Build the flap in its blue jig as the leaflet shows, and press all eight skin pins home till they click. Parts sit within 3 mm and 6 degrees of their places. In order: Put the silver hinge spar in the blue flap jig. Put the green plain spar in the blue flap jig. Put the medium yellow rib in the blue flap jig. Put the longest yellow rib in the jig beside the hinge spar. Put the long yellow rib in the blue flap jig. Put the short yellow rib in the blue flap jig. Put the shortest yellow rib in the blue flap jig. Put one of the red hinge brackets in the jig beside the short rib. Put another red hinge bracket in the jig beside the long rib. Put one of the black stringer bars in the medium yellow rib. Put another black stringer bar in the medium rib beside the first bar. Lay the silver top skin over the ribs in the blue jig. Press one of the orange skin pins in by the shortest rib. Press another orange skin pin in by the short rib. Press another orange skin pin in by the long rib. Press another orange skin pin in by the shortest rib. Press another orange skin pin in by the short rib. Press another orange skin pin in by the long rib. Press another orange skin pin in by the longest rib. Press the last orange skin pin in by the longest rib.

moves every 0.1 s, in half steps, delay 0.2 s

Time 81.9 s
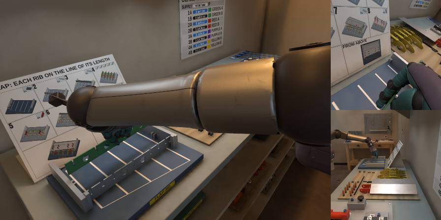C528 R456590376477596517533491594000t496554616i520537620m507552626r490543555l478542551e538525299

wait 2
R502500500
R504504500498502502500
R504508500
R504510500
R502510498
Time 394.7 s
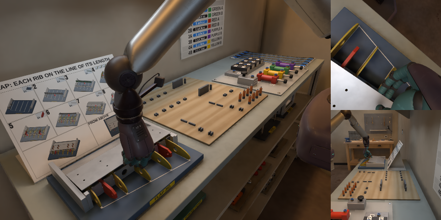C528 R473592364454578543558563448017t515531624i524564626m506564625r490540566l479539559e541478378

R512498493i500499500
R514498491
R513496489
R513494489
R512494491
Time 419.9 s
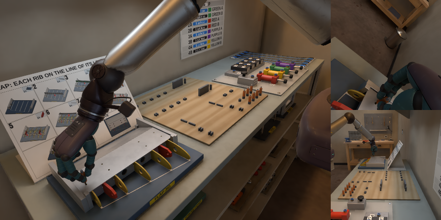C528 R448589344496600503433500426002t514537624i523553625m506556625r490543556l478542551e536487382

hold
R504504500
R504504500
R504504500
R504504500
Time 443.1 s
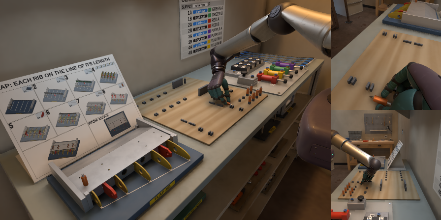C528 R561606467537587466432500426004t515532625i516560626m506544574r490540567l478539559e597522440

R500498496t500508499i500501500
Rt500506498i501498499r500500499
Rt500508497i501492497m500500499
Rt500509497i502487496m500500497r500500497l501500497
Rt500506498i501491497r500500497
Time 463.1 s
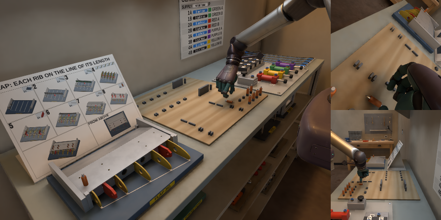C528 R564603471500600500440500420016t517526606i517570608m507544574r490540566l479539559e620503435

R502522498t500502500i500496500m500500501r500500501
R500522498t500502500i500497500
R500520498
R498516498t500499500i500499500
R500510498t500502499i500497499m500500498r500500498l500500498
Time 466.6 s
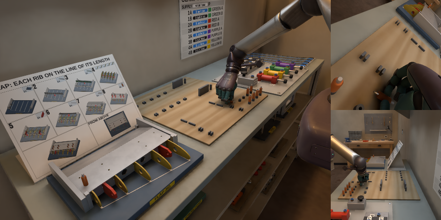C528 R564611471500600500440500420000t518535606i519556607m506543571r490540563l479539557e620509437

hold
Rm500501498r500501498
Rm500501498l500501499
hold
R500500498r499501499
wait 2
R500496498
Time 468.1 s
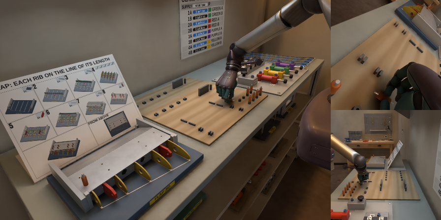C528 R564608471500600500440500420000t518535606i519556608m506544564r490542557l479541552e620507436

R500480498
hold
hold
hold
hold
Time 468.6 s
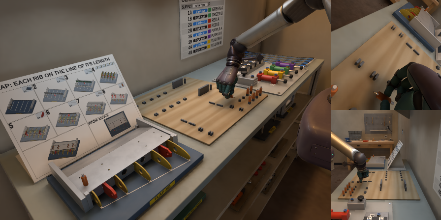C528 R564604471500600500440500420000t518535606i519556608m506544564r490542557l479541552e620504435

R500490496
R498480492
R493464488502500502500
R489450487
R487442483
R485440481502502502500
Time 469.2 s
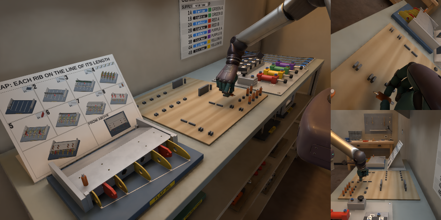C528 R564601470500600500440500420000t518535606i519556608m506544564r490542557l479541552e621502435

R479444471504502504500
R470450461508504508500
R453458440513504513500
R436468421519506519500
R423476408521508523500
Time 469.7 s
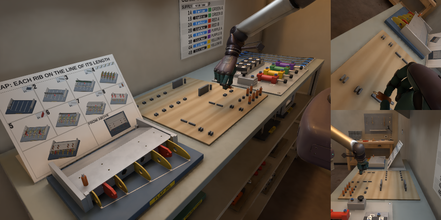C528 R560590465497600504439501421000t518535606i519556608m506544564r490542557l479541552e622493431

R421482402523508525500
R419482402525510525500
R419482400525508525500
R419482400525508525500
R417484398525508527500
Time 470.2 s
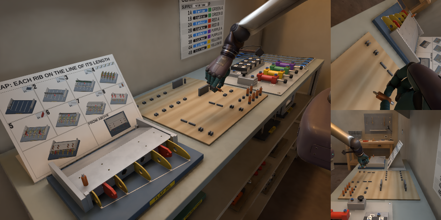C528 R544586449483597519435504424000t518535606i519556608m506544564r490542557l479541552e626483423

R417482400525510527500
R415482400525510527500
R415480400525508527500
R415480400525508525500
R417484400523508525500
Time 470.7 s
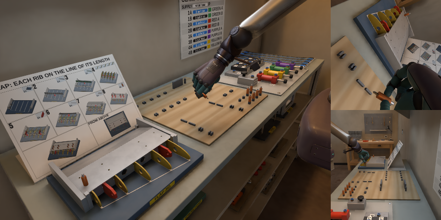C528 R527583431470588537429505429000t518535606i519556608m506544564r490542557l479541552e626478419

R419488402523508525500
R417490404523508525500e405502513
R413492404523508525500e384506510
R413496402523508523500e366514509
R413500402523508523500e354524503
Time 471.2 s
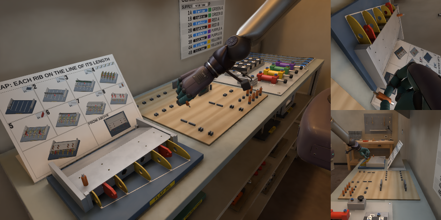C528 R509580413459575552425505434000t518535606i519556608m506544564r490542557l479541552e613476421

R415502402523508523500e346534498
R417502400523508523500e341542488
R419504400523508523500e337552478
R419506400523508523500e336562468
R417508402523508523500e340568456
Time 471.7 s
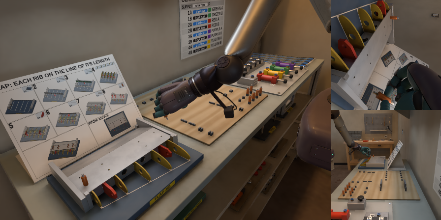C528 R491580395452560564421503439000t518535606i519556608m506544564r490542557l479541552e586480422

R413506404523508523500e347570441
R411504406523508523500e356568429
R413500406523508521500t501502499i501496497r500501500e368566420
R420502412521506521500e386562418
R430504419519506519500e404558421
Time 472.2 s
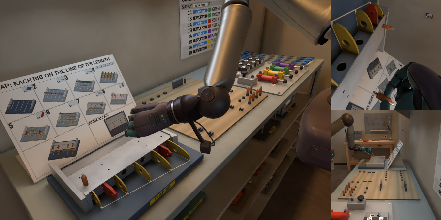C528 R474580378449542575418500443000t518535606i519556608m506544564r490542557l479541552e555493413

R447510439e429550435
R462514454508502510500e450542452
R474520467e464536466
R481524475504500504500e471534471
R483524477e475532475
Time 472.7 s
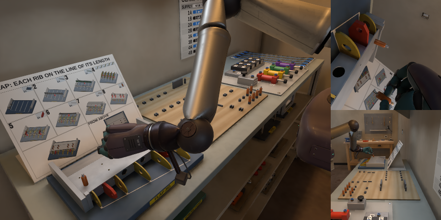C528 R461581365448529580416498446000t519534606i519555607m506544564r490542557l479541552e537503400

R483524479502500502500
R485522481502500502500
R487520483
R491516484502502502500
R493512488
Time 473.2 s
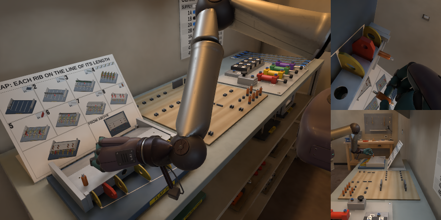C528 R457586360448527581416497446000t519534606i519555607m506544564r490542557l479541552e532509395

hold
R500502496500500502500
R502500498
hold
hold
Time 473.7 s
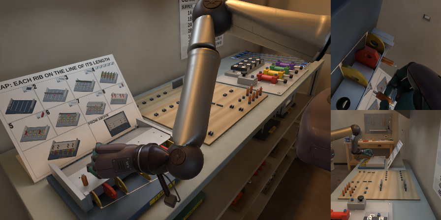C528 R456589359448526581415497447000t519534606i519555607m506544564r490542557l479541552e530512392

hold
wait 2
R504496502t499503499
hold
R504496504
R504498502
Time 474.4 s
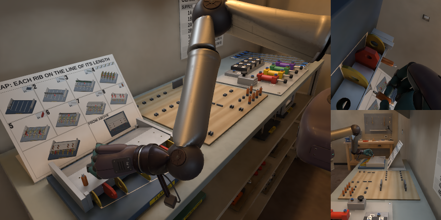C528 R456589358448525581415497447000t518534606i519555607m506544564r490542557l479541552e529513392

hold
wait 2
R504502500502502498500
R504504500502502496500
R502506500
R502508500
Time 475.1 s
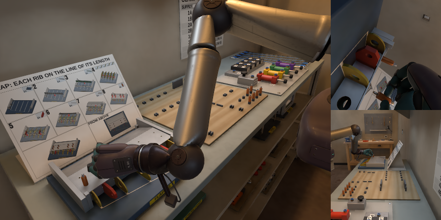C528 R456589359448525582415497447000t518534606i519555607m506544564r490542557l479541552e530512392

R502506500500500498500
R502506500
R502504500
R502504500
R502504500
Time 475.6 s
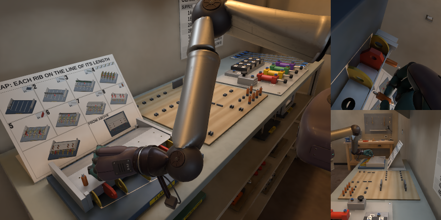C528 R456590359449526582415499447000t518534606i519555607m506544564r490542557l479541552e529513392

hold
R504502500
R504502500
R504502500
R504502500
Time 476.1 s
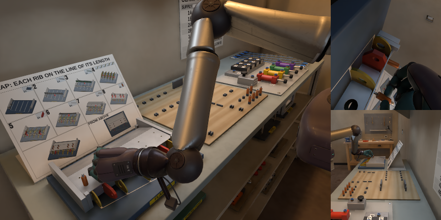C528 R456591359449526582415499447000t518534606i519555607m506544564r490542557l479541552e529514391

R504504500
hold
R504502498
hold
hold
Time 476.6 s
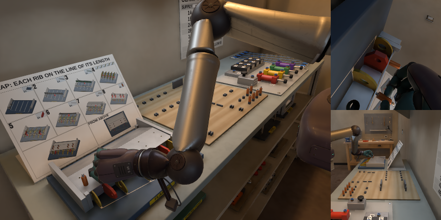C528 R456592359449526582415499447000t517535606i519555607m506544564r490542557l479541552e529514391

hold
R504500498502500500500
hold
R504500496502500498500
R504500496502500498500
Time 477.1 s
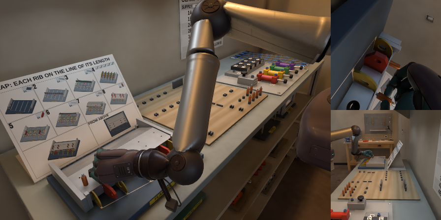C528 R456592358449526582415499447000t517535606i519555607m506544564r490542557l479541552e528514391

R506500496502500498500t501503499i500497499
R506500496504498498500e498504500
R506500496
hold
R504502498
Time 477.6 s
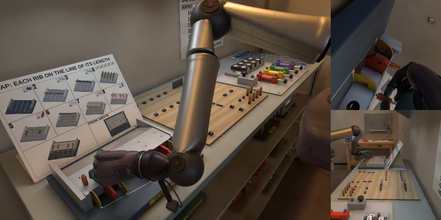C528 R456592358449525582415502447000t517535606i519556608m506544564r490542557l479541552e528514390

hold
hold
hold
hold
Rt502507497i501493497
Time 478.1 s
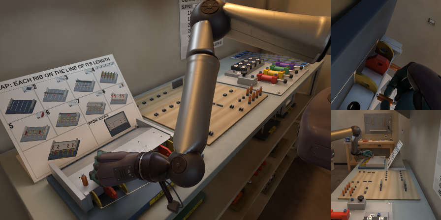C528 R457593357449525582415502447000t517535606i519556608m506544564r490542557l479541552e528515390

Rt502511495i502490495
Ri502490494m500500499r500500499l500500499
Rt502512494i502489494l500501499
Rr500501499
Rm500501499r500501499
Rt502511494i499488492
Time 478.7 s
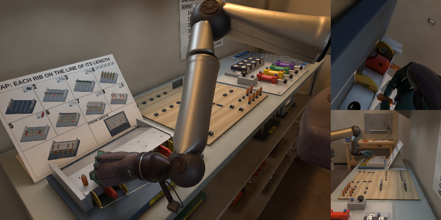C528 R457593357449525582415502447000t517535606i519555608m506544564r490542557l478541552e528515390

hold
hold
hold
R506500502498500500500
hold
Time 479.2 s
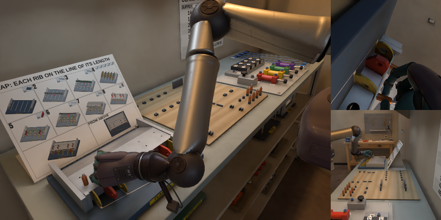C528 R456593357449525582415502447000t517536607i522556609m506545563r490543556l478542551e528515390

R508500502496500502500
R508502502496500504500
R508502502496500504500
hold
Rt503511494
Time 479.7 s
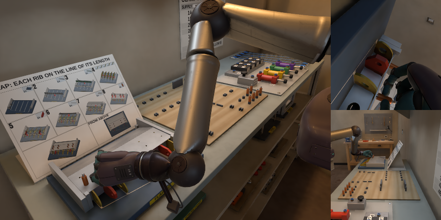C528 R457593357449526582415501447000t518536607i522556609m506545563r490543556l478542551e528515391

R506502502
hold
R506502502
hold
hold
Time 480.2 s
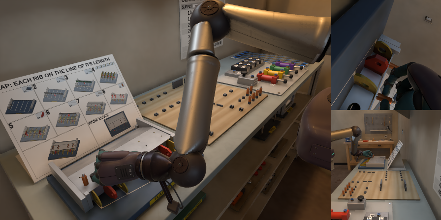C528 R457593357448526582415498447000t518536607i522556609m506545563r490543556l478542551e528515391

hold
R506504502
hold
R506506500
Rt504511494i500487491
R506506500
R504506500i501488492
Ri502490494
R504506500
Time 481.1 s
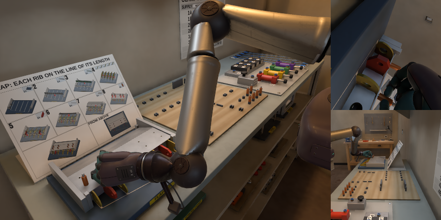C528 R457593357448526582415498447000t518535607i519555608m506545563r490543556l478542551e528516391

hold
R504506500
R504508500
hold
hold
hold
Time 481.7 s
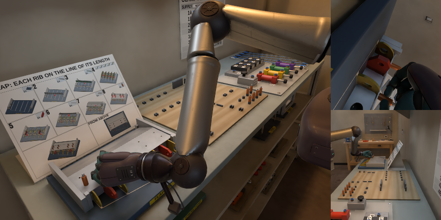C528 R457593357448526582415498447000t518535607i519555608m506545563r490543556l478542551e528516391

hold
hold
R502502500t504516491i503485491
Rt504517490i504485490
Ri504484489
R500502500
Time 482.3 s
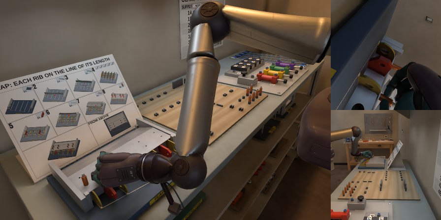C528 R457594357448526582415499447000t518535607i519555608m506545563r490543556l478542551e528516391

R500504500
hold
R502504500
R502506500
hold
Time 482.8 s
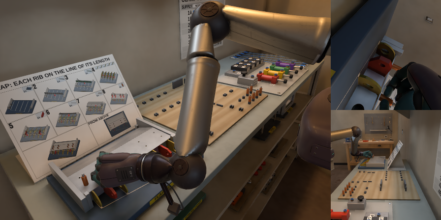C528 R457594357448526582415499447000t518535607i519555608m506545563r490543556l478542551e528516391

R502506500
hold
R502506500
R502508500
hold
hold
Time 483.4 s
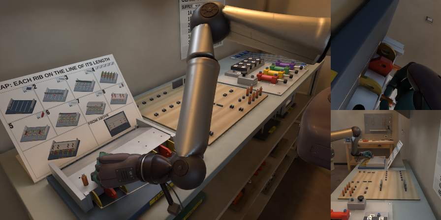C528 R457594357448526582415499447000t518535607i519555608m506545563r490543556l478542551e528517391

hold
Rt502509495i502492495
R504506502t501500500i500499500
R504504502t500498500i499502500
Rt501495501i499504500
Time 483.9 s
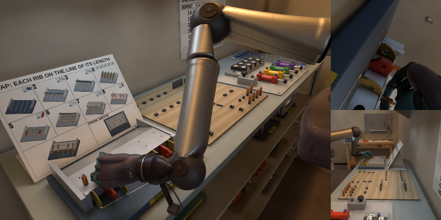C528 R457595357448526582415499447000t518535607i519555608m506545563r490543556l478542551e528517390

Rt500493501i499508499m500499503r500499502l500499501
Rt500496500i499508499m500499506r500500504l501498505
Rt499500499i499504500m500500506r500499504l500499504
Rm500500506l501498503
Ri500499500m500499505r500497504l501498503
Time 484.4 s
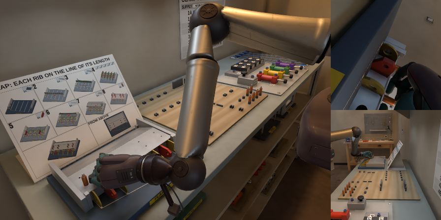C528 R457595358448526582415499447010t518529607i518564607m506544567r490543559l479540554e528517391

Rm500499504r500499505
R502496500m500500502r500499504l500500502
R504490500m500500501
R504482500m500500501r500500501l500501501
R506470500
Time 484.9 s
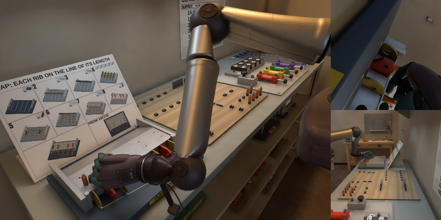C528 R457595357448526582415499447008t517530606i518564608m506544573r490540565l479539558e528517391

R506458500l500500501e510476509
R506450498
R508444500498502500500
R518438507492506500500
R535432518484512503500
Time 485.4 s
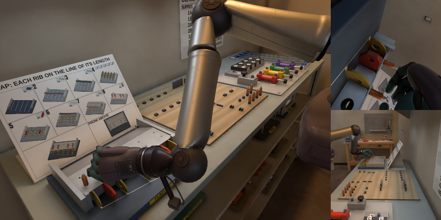C528 R458589357448526581415499447008t517530606i518564608m506543574r490540566l479539560e529513392

R554434537476518503500e542456548
R571444555472522503500e551462562
R584464574470526503500e562472575
R595482589470526503500e570480583
R601498599470526501500e578486588
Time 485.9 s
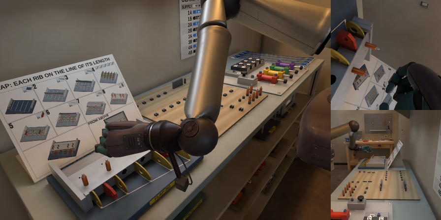C528 R464578361454534582412492454008t517530606i518564608m506543574r490540566l479539560e535504398

R601502603470526501500e587488590
R601502603468526504500e596486587
R601502601468526504500e608486583
R603500603468526504500e622482580
R605500605468526502500e638478575
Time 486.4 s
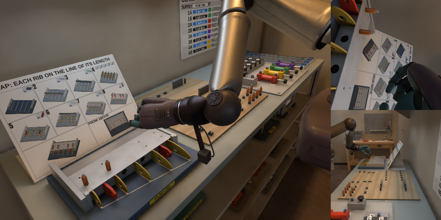C528 R485578382468552579405482474008t517530606i518564608m506543574r490540566l479539560e551501415

R605500607470526501500e649476567
R603502605470526501500e659476556
R603500603470526503500e670474542
R601500601468526504500e680470527
R603500603468526504500e687470511
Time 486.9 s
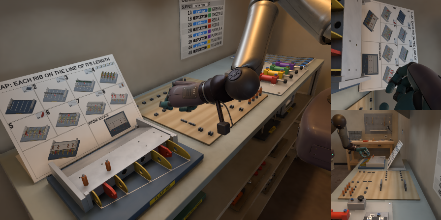C528 R506579401480568571403477495008t517530606i518564608m506543574r490540566l479539560e578497429

R603502605468526504500e690470495
R603502605468524502500e689468475
R601502605468524504500e682466455
R603502605468524504500e669466440
R605502605468526504500e653466428
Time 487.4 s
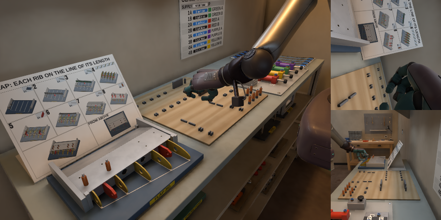C528 R526579421490581557404476517008t517530606i518564608m506543574r490540566l479539560e613491431

R605502605468526504500e630466421
R603502605468526502500e604462419
R603502607468526504500
R603500609468524504500
R603502609468524504500
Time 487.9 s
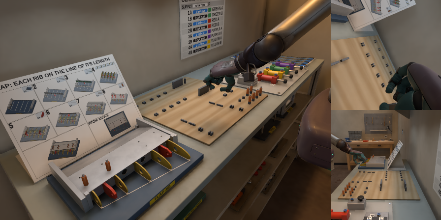C528 R546581441496592540409480537008t517530606i518564608m506543574r490540566l479539560e642484418

R601502607468524502500
R601504605470526501500
R601504605470526503500
R597504603472524503500
R593506600476520503500
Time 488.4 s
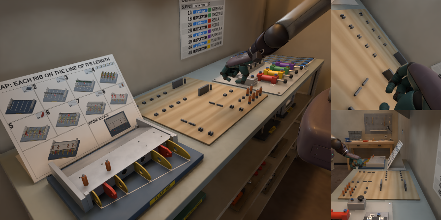C528 R566582461500598520417489555008t517530606i518564608m506543574r490540566l479539560e645473405

R583512590482516501500e431488523
R572520581486512501500
R563524569490508500500
R555524559492506500500
R544518546
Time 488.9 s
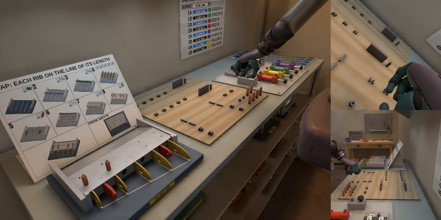C528 R583585478499600505425496566008t517530606i518564608m506543574r490540566l479539560e632468407

R532514534496504498500
R519508521
hold
hold
hold
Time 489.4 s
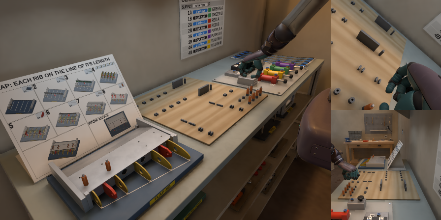C528 R590588487499600501427498568008t517530606i518564608m506543574r490540566l479539560e629472413

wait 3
R498498496
hold
R496498496
R498498496
hold
hold
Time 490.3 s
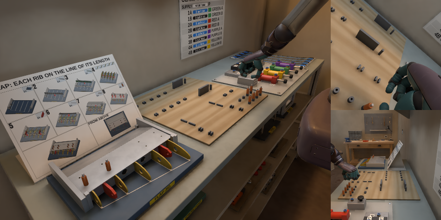C528 R590589487500600501427499568008t517530606i518564608m506543574r490540566l479539560e629472413

hold
Rt500500501i499501502
Rt501493509i498509511
Rt501480517i497525517
Rt501467515i498533512
Rt498469507i500526504
Rt498480500
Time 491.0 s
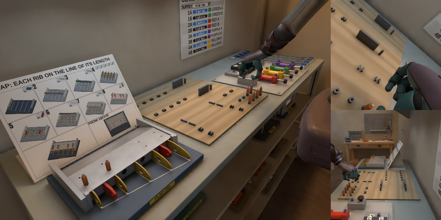C528 R590589487500600501427499568023t518522617i515577621m506543574r490540566l479539560e629472413

Rt498491499i501506499
Rt498495499
Ri500502499
hold
Rt500508501i500492501
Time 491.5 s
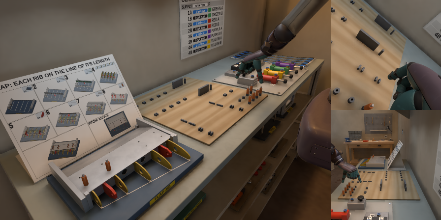C528 R590589487500600501427499568070t515488623i515604624m506543574r490540566l479539560e629472413

R500502498t500509502i500490501
R500506498t500515501i500491500
R500512498t500512500
R502514496t500510500i500493499
R502516496500498500500t500511500i500491500
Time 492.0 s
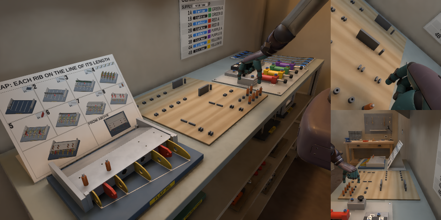C528 R590589487500600501427499568051t515501625i515590626m506543574r490540566l479539560e629472413

R502516496t500511500i500490500
R502518496498498500500t500510500i500489500
R502518496t500509500i500488500
R502520496t500509500i500487500
R500522498t500509500i500493500
